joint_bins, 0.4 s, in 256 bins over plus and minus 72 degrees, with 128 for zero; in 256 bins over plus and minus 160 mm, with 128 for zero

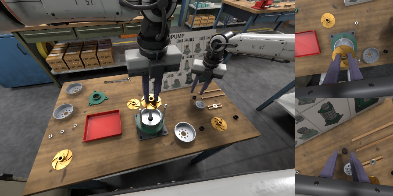R joints 100 49 -113 83 -81 76 -120, 522 -322 58, 0 0 -100, -46 -89 0, 36. L joints 110 4 -94 90 -69 88 -91, 390 -53 200, 0 0 -100, 8 -100 0, 21. Torso joints 332. Base. Head -7 50. Camera 146 -9 496, 63 -8 -77, -12 -99 0

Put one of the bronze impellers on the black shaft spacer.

128 128 128 128 128 128 128 71 127 128 127 129 127 127 128 39 128 128 128 128 128 128
